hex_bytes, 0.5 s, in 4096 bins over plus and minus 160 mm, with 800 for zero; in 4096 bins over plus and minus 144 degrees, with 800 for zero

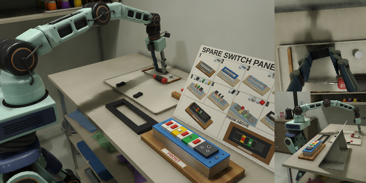R 100 508 1341, 15 98 16, 72 1 -69, 45. Base. Camera 545, -2 44 90, 100 6 0

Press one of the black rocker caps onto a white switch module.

6A99293947EA800857BBA800800800
